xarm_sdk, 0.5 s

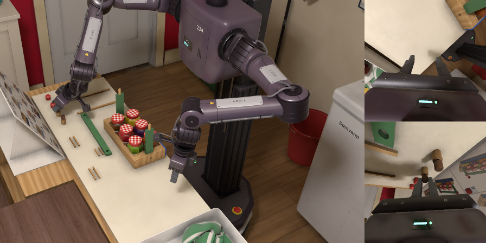R 586 -273 55, 30 -51 -81, 86 51 0, 15. L 393 331 138, 0 -18 -98, -76 -63 11, 55. Base. Camera 1030 1237 1280, -44 -63 -64, -85 53 7
right.set_servo_cartesian([585.7, -273.5, 54.5, 179.8, 36.1, 120.4])
right.set_gripper_position(118)
left.set_servo_cartesian([393.2, 330.9, 138.5, 173.4, -8.0, -49.4])
left.set_gripper_position(428)
base.move(0.0, 0.0, 0.0)

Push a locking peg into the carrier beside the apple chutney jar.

right.set_servo_cartesian([585.3, -273.1, 72.3, 179.7, 36.0, 120.3])
right.set_gripper_position(0)
left.set_servo_cartesian([393.1, 330.9, 138.5, 173.5, -7.9, -49.4])
base.move(0.1, 0.0, 0.0)
